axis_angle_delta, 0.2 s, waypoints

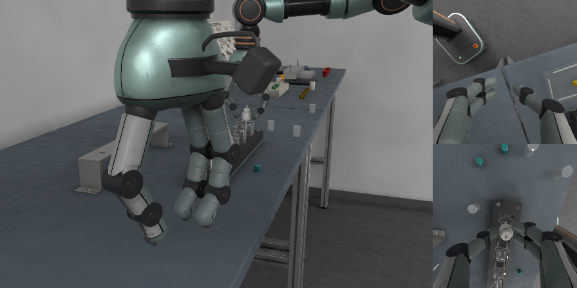R 356 -417 932, 0 0 -100, -100 9 0, 25, tips 0 -21 146, 12 21 146, -12 21 146. L 421 333 1013, 0 0 -100, 60 80 0, 26, tips 0 22 146, 12 -21 146, -12 -21 147. Base. Camera 374 656 1164, 5 -96 -28, -100 -5 0

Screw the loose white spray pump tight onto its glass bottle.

right position: 0.0 0.0 -0.1; rotation: 0.03 0.11 -0.99 0.5; gripper: 2.3; thumb: 0.0 0.2 0.0; index: 0.0 -0.1 0.0; middle: 0.0 -0.1 0.0
left position: 0.0 0.0 0.0; gripper: 2.6; thumb: 0.0 0.1 0.0; index: 0.0 0.0 0.0; middle: 0.0 -0.1 0.0
base: 0.0 0.0 0.0
